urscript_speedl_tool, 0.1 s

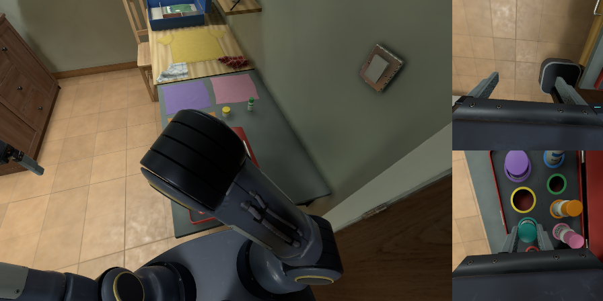R -103 687 292, -5 97 25, 98 1 18, 32. L -559 459 239, 0 100 0, 97 0 26, 110. Base. Head -15 55. Camera 1532, 0 82 57, 100 0 0

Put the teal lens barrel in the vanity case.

speedl(in_tool([-0.002, -0.002, 0.027, 0.00, 0.00, 0.00]), a=5) # right
rq_move(203) # right
speedl(in_tool([0.000, 0.000, 0.000, 0.00, 0.00, 0.00]), a=5) # left
rq_move(0) # left
set_base([0.000, 0.000, 0.00])
set_head([0.00, 0.00])
